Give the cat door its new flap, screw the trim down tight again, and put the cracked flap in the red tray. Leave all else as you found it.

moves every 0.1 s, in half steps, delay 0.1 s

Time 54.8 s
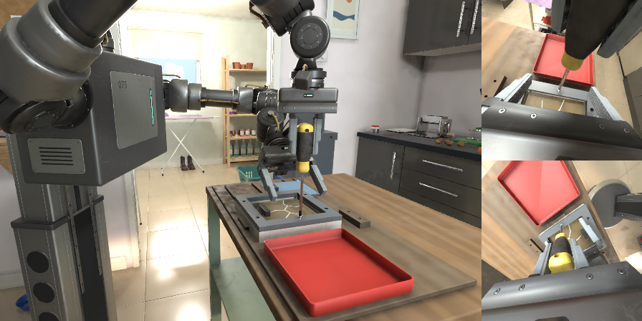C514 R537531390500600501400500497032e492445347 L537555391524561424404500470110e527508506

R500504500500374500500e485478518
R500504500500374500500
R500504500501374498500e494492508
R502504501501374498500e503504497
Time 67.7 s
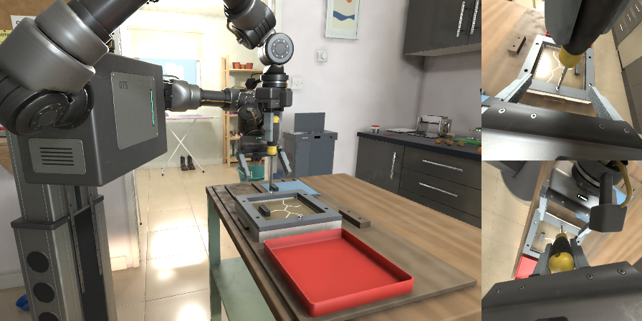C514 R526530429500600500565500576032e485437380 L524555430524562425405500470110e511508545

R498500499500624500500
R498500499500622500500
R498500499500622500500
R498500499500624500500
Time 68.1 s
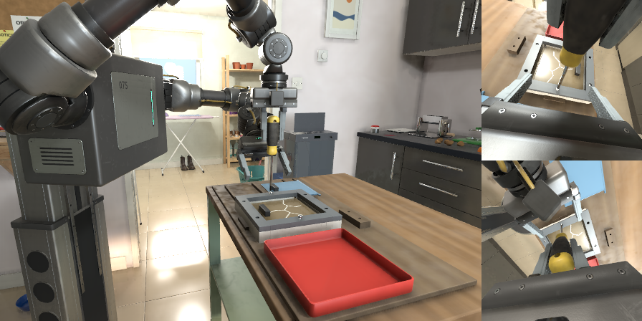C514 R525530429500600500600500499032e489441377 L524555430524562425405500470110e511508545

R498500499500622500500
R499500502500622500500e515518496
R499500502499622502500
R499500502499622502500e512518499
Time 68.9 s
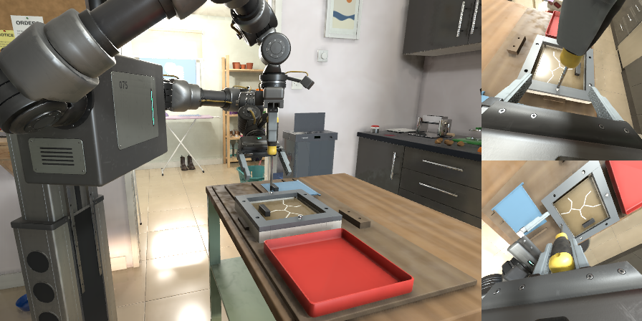C514 R525530429500600500482500402032e495448374 L524555430524562425405500470110e511508545

R502500501500622500500e499500502
R501500503500624500500e498498504
R500500500500622500500e499500502
R498500499499624502500e502502501
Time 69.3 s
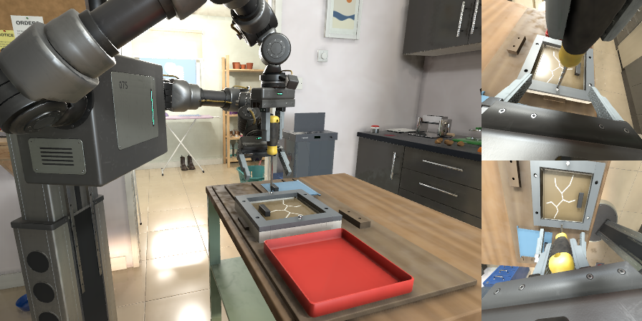C514 R525530429500600500413500451032e495448374 L524555430524562425405500470110e511508545

R500498500499624502500e500500500
R502500501500616500500e502502501
R500508500500574500500
R498514499
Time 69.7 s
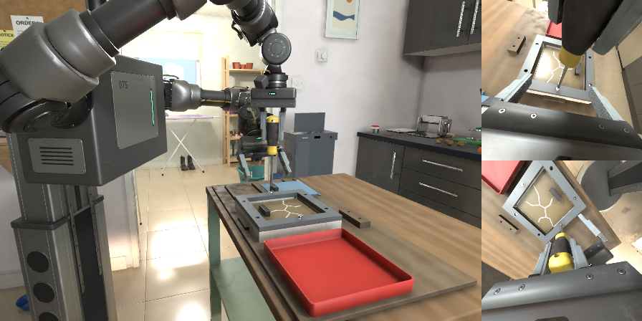C514 R526531429500600500405500531032e495449375 L524555430524562425405500470110e511508545

R500510500
R500504500500500500500
hold
hold
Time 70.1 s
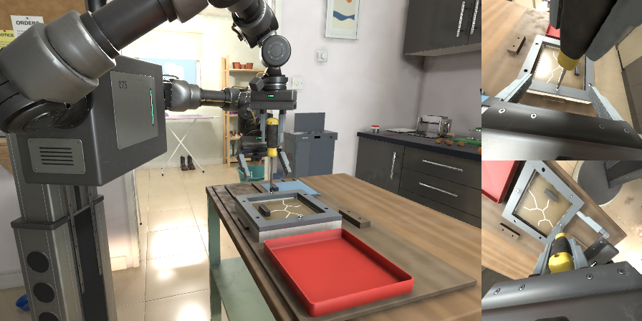C514 R525532429500600500407500536032e496450374 L524555430524562425405500470110e511508545

R500504500500450500500
R498504499500402500500
R498504499500376500500e481474507
R498504499500376500500
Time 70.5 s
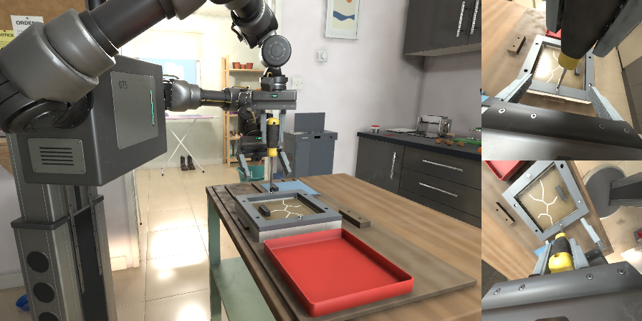C514 R525532429500600500400500494032e495448375 L524555430524562425405500470110e511508545

R500504500500376500500
R500504500500376500500e478476514
R500504500500374500500
R498504499501374498500
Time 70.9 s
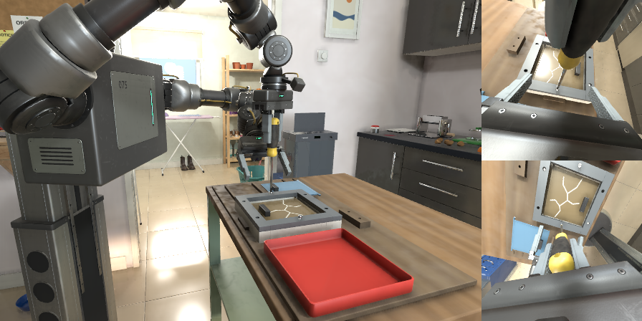C514 R525532429499600501440500420032e491443377 L524555430524562425405500470110e511508545

R498504499501374498500
R500504500500376500500
R502504501500374500500
R500504500500376500500e489492510
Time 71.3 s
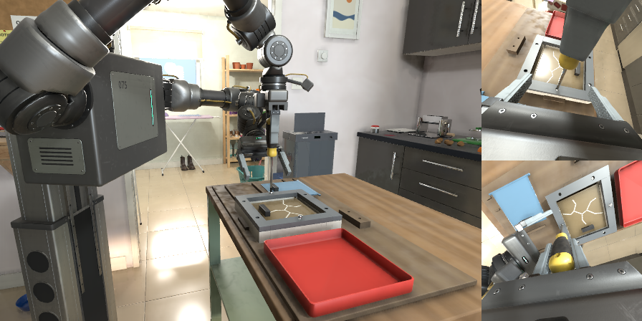C514 R525532429500600500523500403032e487439379 L524555430524562425405500470110e511508545

R500504500501376498500e497498503
R501504498501374498500e503502499
R503504499502374501500e503502497
R503504499502376501500e503502497
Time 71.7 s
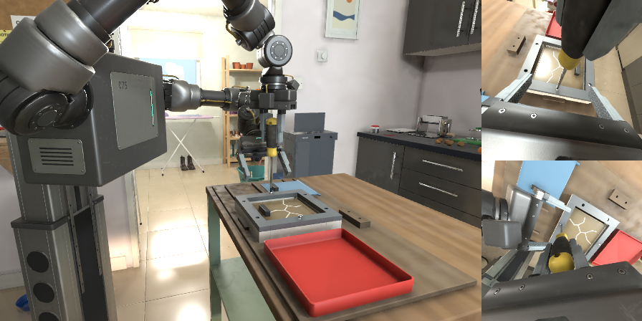C514 R525532429500600500589500455032e485437381 L524555430524562425405500470110e511508545

R502504501500376500500e503502499
R501504503500376500500e504504500
R501504503500374500500e503504499
R500504500502376501500e500500500
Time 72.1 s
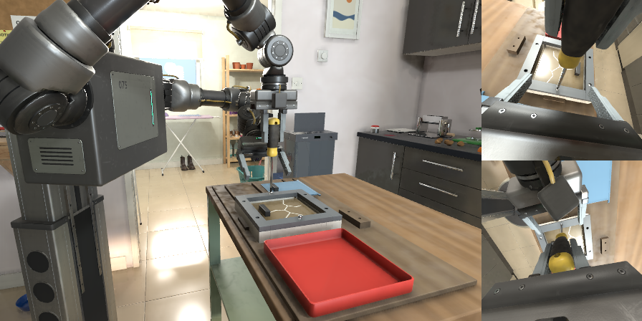C514 R526532429500600500592500540032e485437381 L524555430524562425405500470110e511508545

R500504500502376501500e501500498
R499504502502384501500
R499496502500422500500
R499490502500474500500
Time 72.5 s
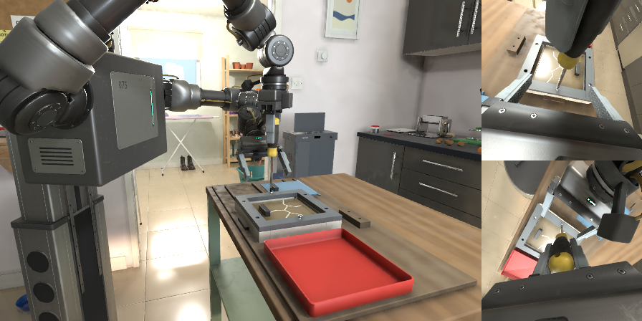C514 R526532429500600500534499594032e484437381 L524555430524562425405500470110e511508545

R500490500499540502500
R499494497500592500500
R499498497500618500500
R501500498500624500500
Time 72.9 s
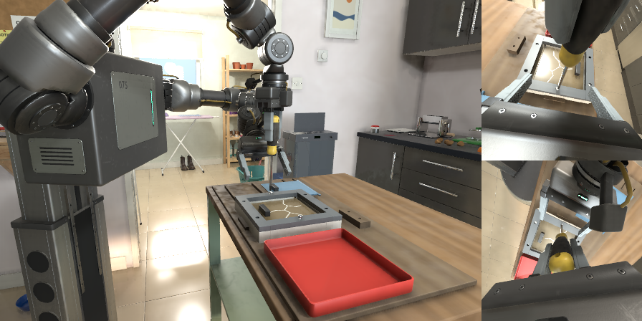C514 R526530429500600500565500576032e485437380 L524555430524562425405500470110e511508545

R500500500500622500500
R498500499500622500500
R497498501500624500500
R498500499500624500500
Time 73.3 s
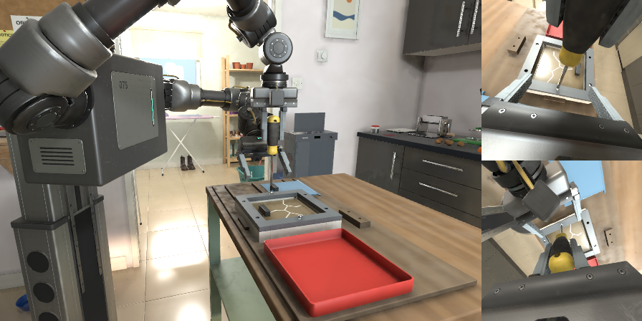C514 R526530429500600500600500499032e490442377 L524555431524562425405500470110e511508545

R498500499500622500500
R498500499500622500500e514518493
R497500501500622500500
R497500501500624500500e512516497
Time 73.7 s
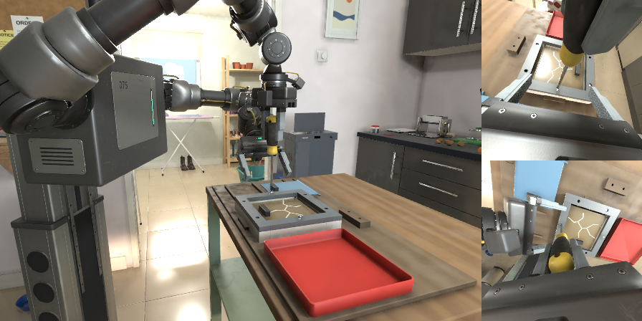C514 R525530429500600500564500423032e494446374 L524555430524562425405500470110e511508545

R499500502500624500500e507508499
R500498500500622500500e498498504
R499500502500622500500e499500502
R499500502500624500500e499500502
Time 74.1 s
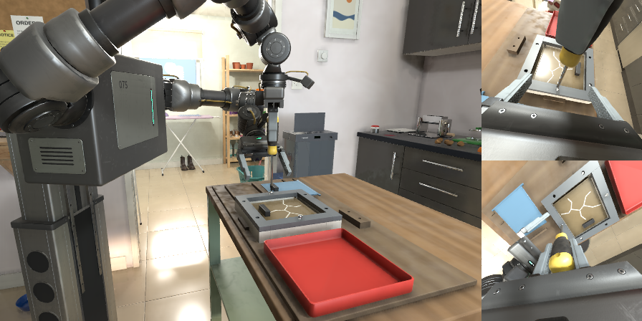C514 R525530429500600500482500402032e495448374 L524555430524562425405500470110e511508545

R500500500499624502500e499500502
R500498500499622502500e500502500
R500498500500622500500e500500500
R500500500500622500500e500500500
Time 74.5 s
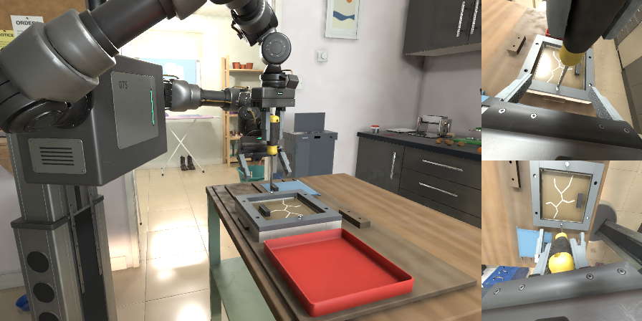C514 R525530429500600500413500451032e495448375 L524555430524562425405500470110e511508545

R500500500500622500500e498498499
R500502500500616500500e500500500
R500506500500574500500
R500512500500530500500e500502500
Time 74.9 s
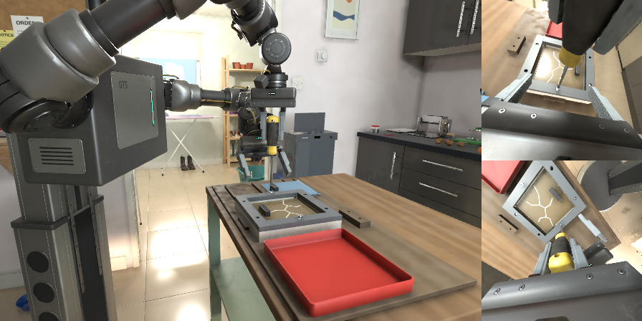C514 R526531429500600500405500531032e495448375 L524555430524562425405500470110e511508545

R500510500e497498501
Re497498501
R498504499500500500500
hold
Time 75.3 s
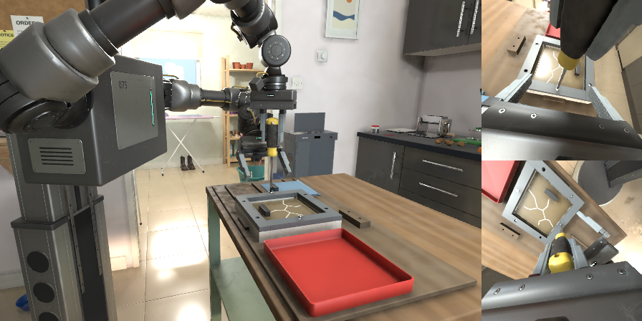C514 R525532429501600500407500536032e495448375 L524555430524562425405500470110e511508545

hold
R500504500499452502500
R499504502499402502500e486482511
R497504501500376500500
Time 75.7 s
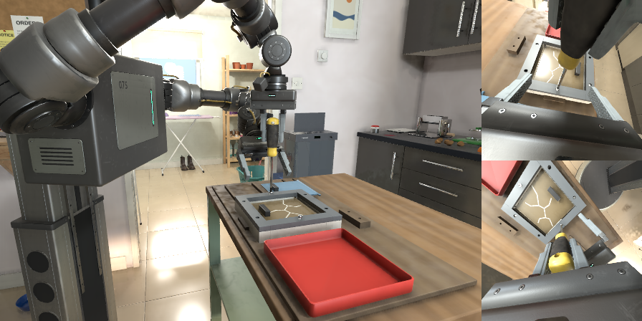C514 R526532429500600501401500516032e495448375 L524555430524562425405500470110e511508545

R497504501498376499500
R498504499500374500500e478476514
R500504500500374500500
R499504497500374500500
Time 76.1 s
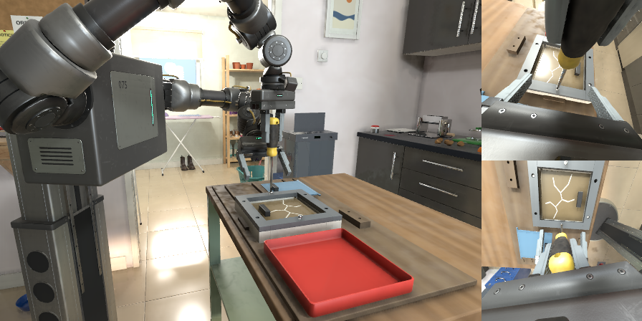C514 R525532429500600501424500435032e491443377 L524555430524562425405500470110e511508545

R500504500499374497500
R500504500501374498500e476478520
R500504500501374498500e483486514
R501504498501374498500e493494506
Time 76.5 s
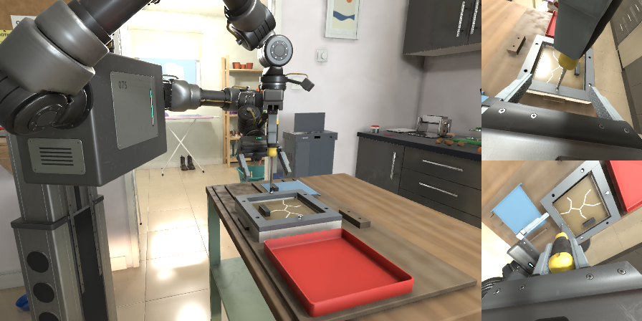C514 R525532429499600500501500400032e486438380 L524555430524562425405500470110e511508545

R502504501500376500500e502500501
R503504499500376500500e504502500
R502504501501374498500e503504497
R502504501503376499500e502502496
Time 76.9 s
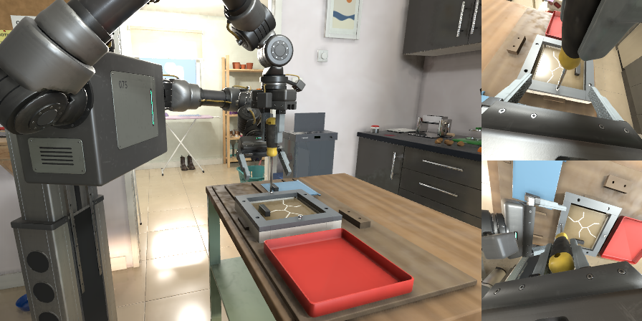C514 R525532429500600500577500437032e485437381 L524555430524562425405500470110e511508545

R502504501503374499500e500500500
R502504501502374501500e503502499
R501504503500374500500e506506496
R501504503500376500500e506504496
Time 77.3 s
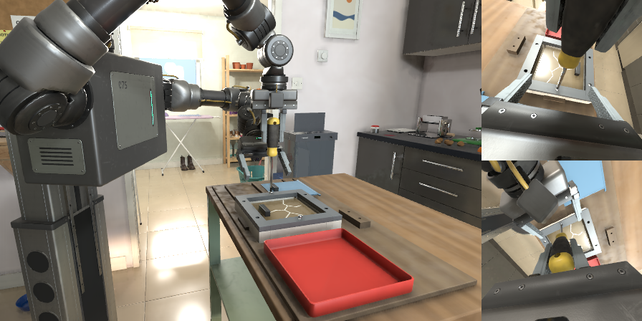C514 R526532429500600500598500519032e485437381 L524555430524562425405500470110e511508545

R501504503502374501500e503502499
R502504501502374501500e501502498
R501504503502382501500
R499496502502424501500
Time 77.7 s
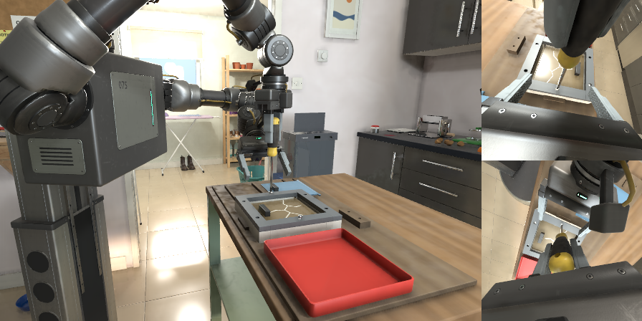C514 R526531429500600500550500587032e485437381 L524555430524562425405500470110e511508545

R499490502500474500500
R499490502500540500500
R498494499502592501500
R499498497502618501500
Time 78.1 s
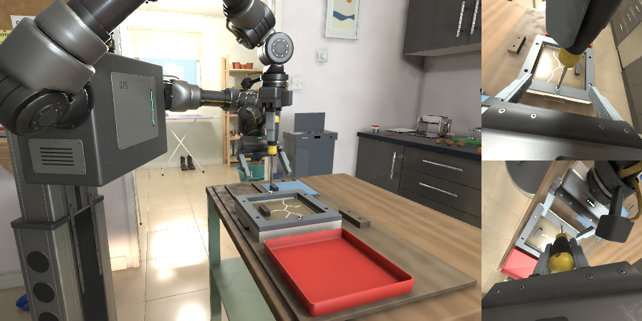C514 R526530429500600500548500588032e484436381 L524555431524562425405500470110e511508545

R502500496500622500500
R500500500499622502500
R497500501500622500500
R497498501500624500500
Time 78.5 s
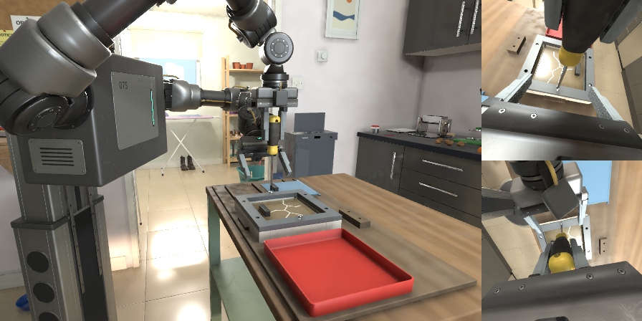C514 R526530429500600500598500521032e489441378 L524555430524562425405500470110e511508545

R498500499500624500500
R498500499499622502500
R498500499500622500500e513516495
R497500501500624500500
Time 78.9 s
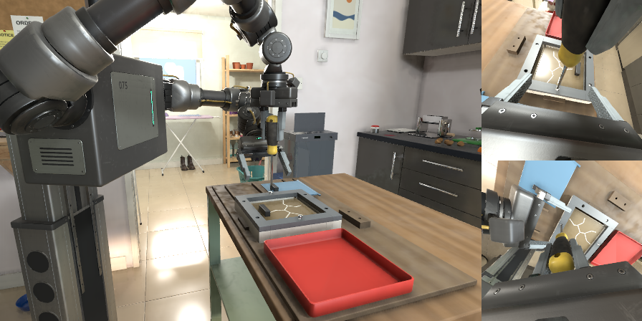C514 R525530429500600500579500439032e493446375 L524555430524562425405500470110e511508545

R497500501500624500500e510510498
R499500502499622502500e506508501
R500498500500624500500e500500504
R499500502500624500500e502504501
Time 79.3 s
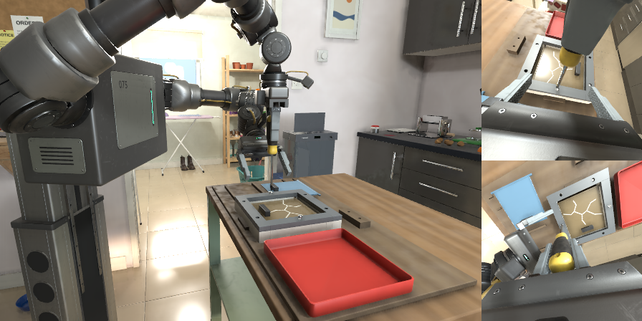C514 R525530429500600500504500400032e495448374 L524555430524562425405500470110e511508545

R500500500500624500500e499500502
R500500500499622502500e497496503
R500498500500622500500e499500502
R499498502500624500500e499500502
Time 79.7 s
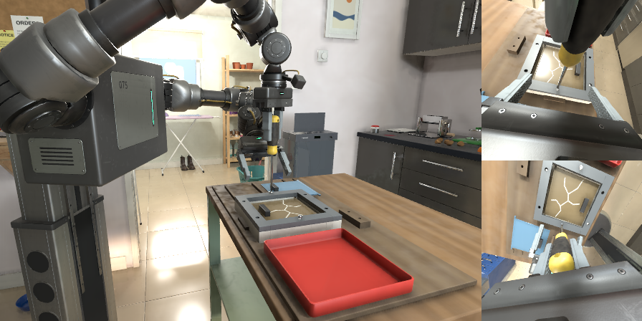C514 R525530429500600500426500433032e495448375 L524555430524562425405500470110e511508545

R500500500500622500500e502502501
R500500500500622500500e502500501
R500502500500614500500e497496501
R500508500500576500500
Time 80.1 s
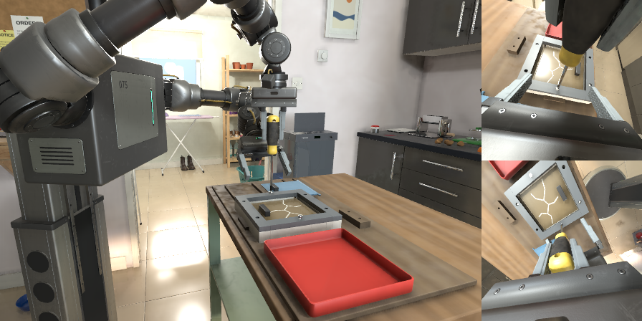C514 R526530429500600500401500513032e495448375 L524555430524562425405500470110e511508545

R500512500
R500510500502506501500
hold
hold
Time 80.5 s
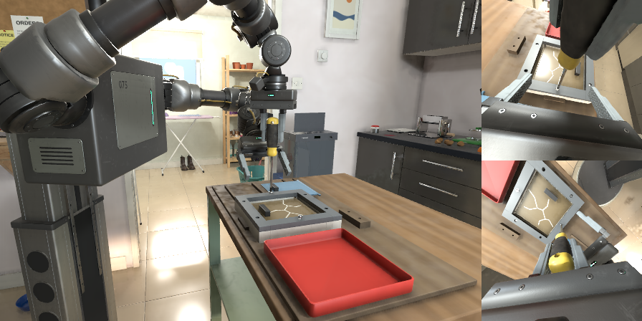C514 R526531429500600500407500536032e495449375 L524555430524562425405500470110e511508545

hold
hold
R500504500500450500500e490488507
R500504500500402500500
R497504501500378500500
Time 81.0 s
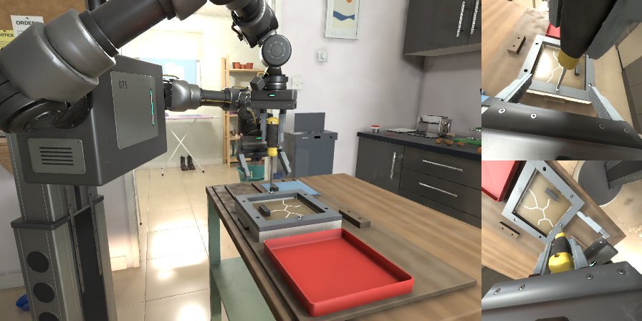C514 R526531429500600501403500526032e495448375 L524555430524562425405500470110e511508545

R497504501498374499500e478474514
R500504500498374499500
R500504500500374500500
R501504498501374498500e476476513
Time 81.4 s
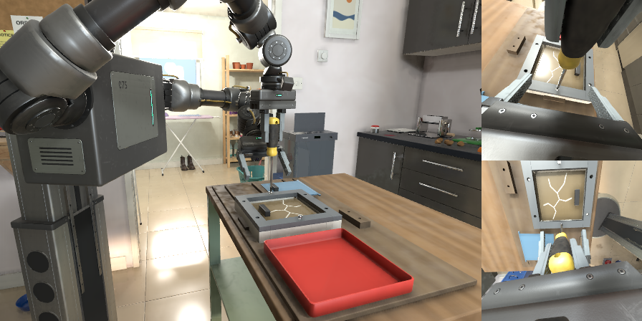C514 R525531429500600500417500444032e491443377 L524555430524562425405500470110e511508545

R501504498501376498500
R501504498501376498500
R500504500499374497500e486488511
R502504501499374497500e493494506
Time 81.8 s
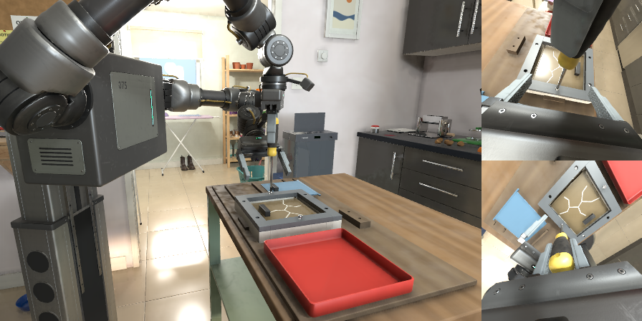C514 R525531429499600500490500400032e486438380 L524555430524562425405500470110e511508545

R503504499501376498500
R503504499503374499500e501498498
R502504501503374499500e504502495
R504504502501374498500e506506496
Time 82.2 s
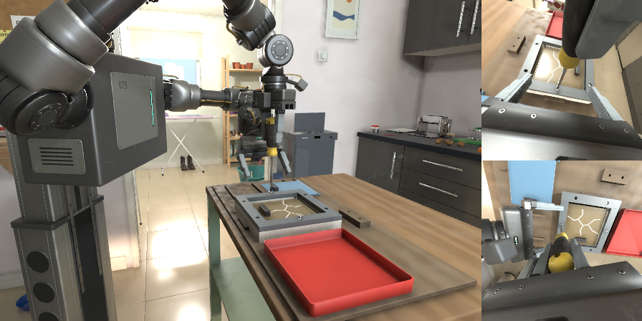C514 R525531429500600500570500429032e485437381 L524555430524562425405500470110e511508545

R504504502502374501500e503504497
R504504502502376501500e503502497
R501504503503374499500e503502497
R501504503503374499500e504504495
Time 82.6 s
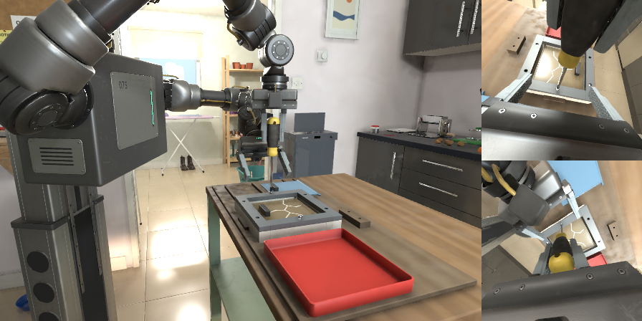C514 R526531429499600499600501507032e485437381 L524555430524562425405500470110e511508545

R501504503503374499500e501502498
R501504503502374501500
R501504503502384501500
R499496502502422501500
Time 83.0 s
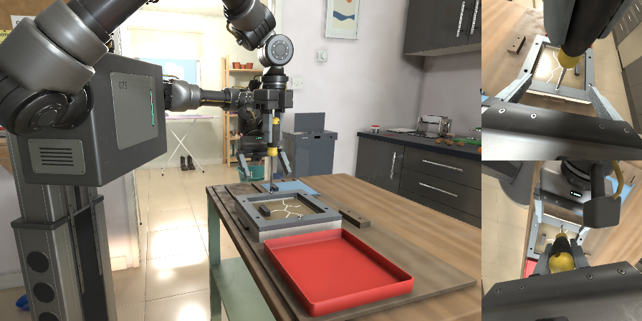C514 R526531429500600500559500581032e484437382 L524555430524562425405500470110e511508545

R499490502500474500500
R499490502500540500500
R500494500500592500500
R499498497502618501500
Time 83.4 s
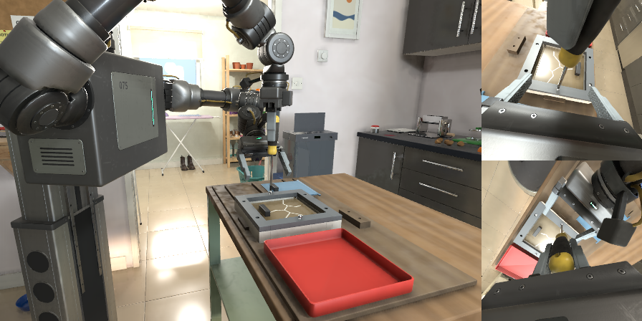C514 R526530429500600500539500592032e482435383 L524555430524562425405500470110e511508545

R499500497500622500500
R499500497500622500500
R498500499500624500500
R497500501500622500500
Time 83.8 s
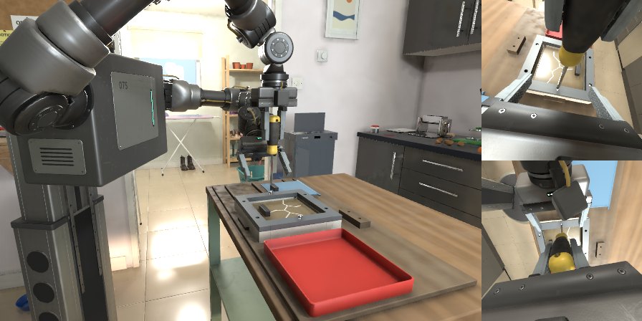C514 R526530429500600500595500531032e487439378 L524555430524562425405500470110e511508545

R497500501500624500500
R500498500500622500500
R500500500500622500500
R500500500499622502500e512516497
